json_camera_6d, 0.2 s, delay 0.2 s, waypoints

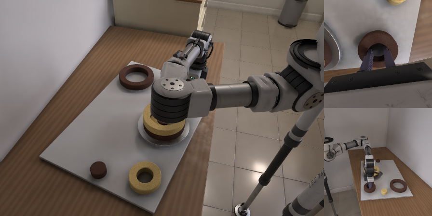R 124 -73 1032, -3 70 72, 33 -67 66, 27. Base. Camera 732, 3 -70 -72
{"arm": {"position": [0.124, -0.073, 1.032], "rotation": [-0.943, -0.259, 0.210, 0.332, -0.670, 0.664], "gripper": 0.027}, "base": [0.000, 0.000, 0.000]}

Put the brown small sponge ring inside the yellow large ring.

{"arm": {"position": [0.103, -0.093, 0.964], "rotation": [-0.943, -0.261, 0.207, 0.331, -0.669, 0.665], "gripper": 0.034}, "base": [-0.001, 0.000, 0.001]}
